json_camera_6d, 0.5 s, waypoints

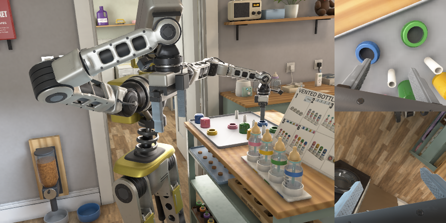R 10 19 749, 6 96 28, 48 -28 84, 110. L 515 25 1649, 5 96 28, -32 28 -90, 72. Base. Camera 598, -6 -96 -28
{"right": {"position": [0.010, 0.019, 0.749], "rotation": [-0.878, -0.085, 0.471, 0.475, -0.277, 0.835], "gripper": 0.110}, "left": {"position": [0.515, 0.025, 1.649], "rotation": [0.945, 0.046, -0.322, -0.322, 0.280, -0.904], "gripper": 0.072}, "base": [0.000, 0.000, 0.000]}

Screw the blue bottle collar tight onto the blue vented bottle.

{"right": {"position": [0.010, 0.019, 0.749], "rotation": [-0.878, -0.086, 0.471, 0.475, -0.276, 0.835], "gripper": 0.110}, "left": {"position": [0.536, 0.027, 1.703], "rotation": [0.983, -0.002, -0.185, -0.177, 0.294, -0.939], "gripper": 0.072}, "base": [0.000, 0.000, 0.000]}
